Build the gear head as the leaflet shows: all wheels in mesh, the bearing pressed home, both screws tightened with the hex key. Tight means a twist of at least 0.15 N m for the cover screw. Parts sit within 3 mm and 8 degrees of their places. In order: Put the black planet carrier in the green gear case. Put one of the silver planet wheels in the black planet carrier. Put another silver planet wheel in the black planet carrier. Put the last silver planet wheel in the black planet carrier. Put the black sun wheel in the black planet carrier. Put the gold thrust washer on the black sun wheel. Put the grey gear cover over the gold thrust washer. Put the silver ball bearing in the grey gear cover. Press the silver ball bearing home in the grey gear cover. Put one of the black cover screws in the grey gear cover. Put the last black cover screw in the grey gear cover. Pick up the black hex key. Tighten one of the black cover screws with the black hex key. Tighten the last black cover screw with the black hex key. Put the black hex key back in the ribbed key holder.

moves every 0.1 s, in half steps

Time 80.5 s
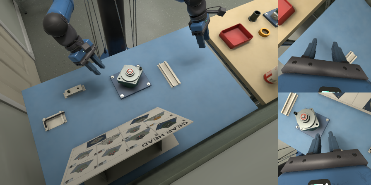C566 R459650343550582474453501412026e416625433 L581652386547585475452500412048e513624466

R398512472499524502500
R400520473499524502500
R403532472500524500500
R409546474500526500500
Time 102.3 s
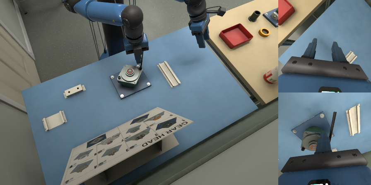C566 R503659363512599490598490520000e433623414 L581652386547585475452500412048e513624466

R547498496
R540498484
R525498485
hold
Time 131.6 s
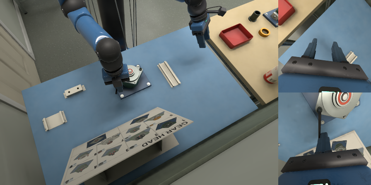C566 R482660327510599488598492519000e434620399 L581652386547585475452500412048e513624466

R480500494
hold
hold
hold
R503492495
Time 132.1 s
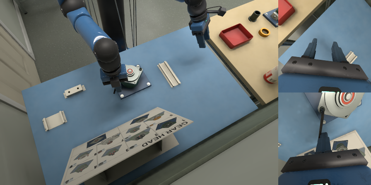C566 R481660327510599488598492518000e434620400 L581652386547585475452500412048e513624466

R511482495500500500522
R502476504506500487500
R491476516513500475500
R482484526519504462500
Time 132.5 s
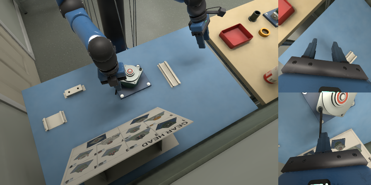C566 R481656327519598492597482517000e432620399 L581652385547585475452500412048e512624466

R479490531522506450500
R477494533521510444500
R478494529517514444500
R479496524514518444500
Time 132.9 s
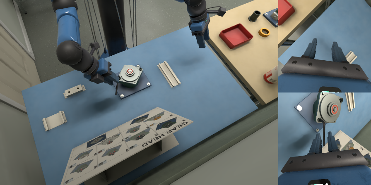C566 R476654334556583503583444505022e423623408 L581652386547585475452500412048e513624466

R481496521513522446500
R491504513509522451500
R501512506506522456500
R513518499503516471500
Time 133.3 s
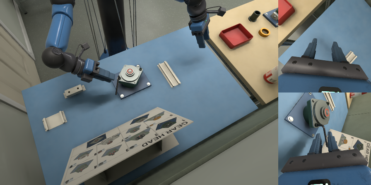C566 R474655337583556496555417489022e418625419 L581652386547585475452500412048e513624466

R519518496501508484500
R516510499
hold
hold
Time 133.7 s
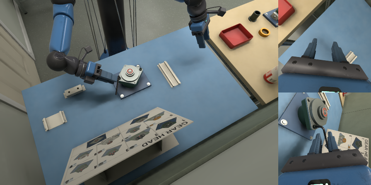C566 R477658337587550494549414487022e418625420 L581652386547585475452500412048e513624466

hold
hold
R500500500
hold
hold
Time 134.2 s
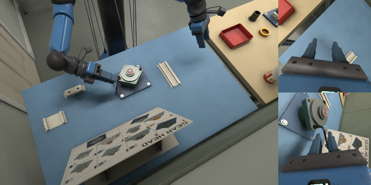C566 R477658337587550494549414487022e418625420 L581652386547585475452500412048e513624466

R507504500500498500500
R513506499500494500500
R516508499500494500500
R514506497503494499500
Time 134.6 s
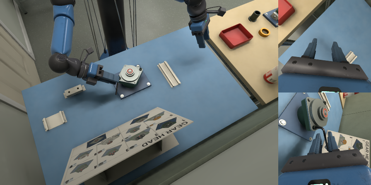C566 R479659337587550496549414488022e418625418 L581652386547585475452500412048e513624466

R508504498
hold
hold
R499498502499500502478
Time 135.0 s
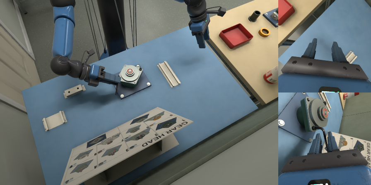C566 R480660336587550498549414488022e419625416 L581652386547585475452500412048e513624466

hold
hold
hold
hold
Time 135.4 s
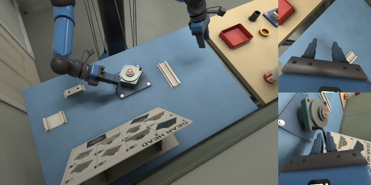C566 R480659336586550498550414488008e419625417 L581652386547585475452500412048e513624466

hold
hold
hold
R499486502496502499500
R496474502487502501500
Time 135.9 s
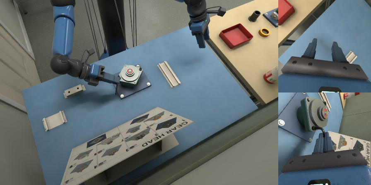C566 R480659336586550497550414489005e419625418 L581652386547585475452500412048e513624466

R481472492474496506500
R460486480460490512500
R437506469445482520500
R420522457434476530500
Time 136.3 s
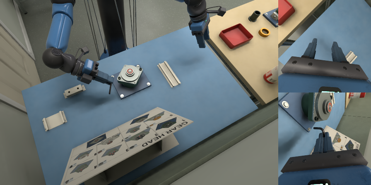C566 R472656333582556487557420518005e418625420 L581652386547585475452500412048e513624466

R415528454430470535500
R412530455430466539500
R410530455432464543500
R410530455435462545500
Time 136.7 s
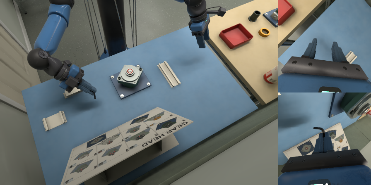C566 R452662323569567474563461567005e417625418 L581652386547585475452500412048e513624466

R411528453440458549500
R411528453444456554500
R410530455448454554500
R407530456452452557500
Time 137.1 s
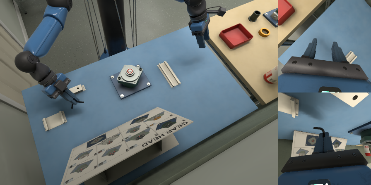C566 R433669313552577463540516590005e415625413 L581652386547585475452500412048e513624466

R408528457458448558500
R408526457462446559500
R410526458468446561500
R418526461473450557500
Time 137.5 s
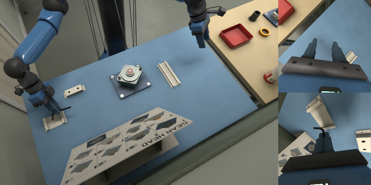C566 R413675304533584457488548587005e413623407 L581652386547585475452500412048e513624466

R440532471482464541500
R467534485491478523500
R486522493497490512500
hold
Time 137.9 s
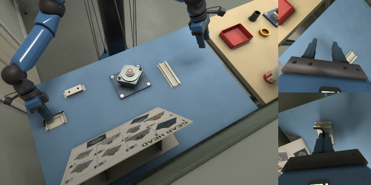C566 R404681300523587456461550577005e411622403 L581652386547585475452500412048e513624466

hold
hold
hold
hold
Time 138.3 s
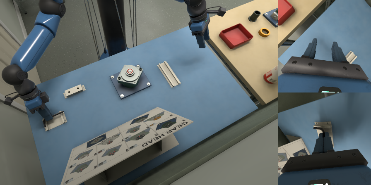C566 R404681300522587455461550577005e411622403 L581652386547585475452500412048e513624466

R499508502
R499514502500500500510
R500510500498502499508
hold
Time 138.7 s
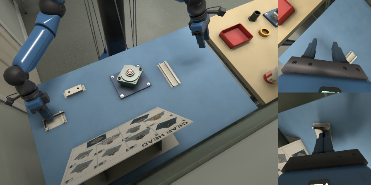C566 R404683300523586455462550577006e411622403 L581652386547585475452500412048e513624466

R499500502500500500500
hold
hold
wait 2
R501480503
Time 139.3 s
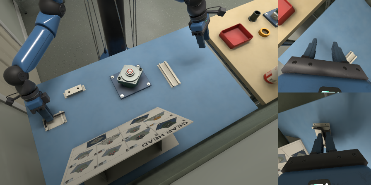C566 R404683300522586455461550577013e411622403 L581652386547585475452500412048e513624466

R499460504
R498450503
R498446503500500500540
R499432502500500500540
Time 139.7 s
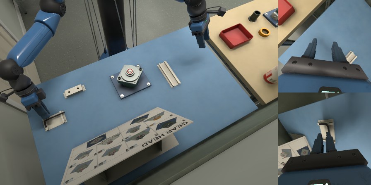C566 R403673301522586455461550577013e411623404 L581652386547585475452500412048e513624466

R500424500500500500540
R501434498500500500540
R501452498501500498540
R500474500501498498540
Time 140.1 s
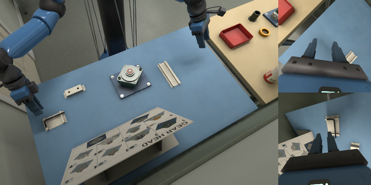C566 R403659301522586455462550577027e411622403 L581652386547585475452500412048e513624466

R500492500500498500533
R500500500
R500500500
hold
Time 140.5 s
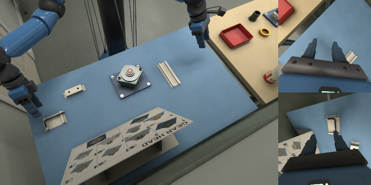C566 R403658301523586455461550577059e411622403 L581652386547585475452500412048e513624466

hold
hold
hold
hold
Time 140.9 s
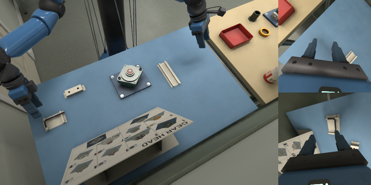C566 R403658301523586455461550577060e411622403 L581652386547585475452500412048e513624466

hold
hold
hold
hold
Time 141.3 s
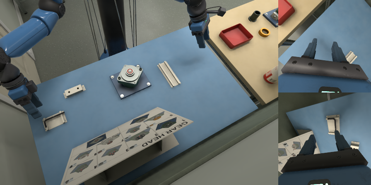C566 R403658301523586455461550577060e411622403 L581652386547585475452500412048e513624466

done
